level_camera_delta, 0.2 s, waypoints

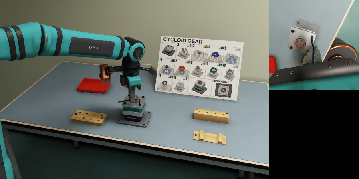R -16 613 1004, 0 100 0, 26 0 -96, 4. Camera 749, 0 49 87, 100 1 0

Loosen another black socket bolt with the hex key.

R500496500500500500496
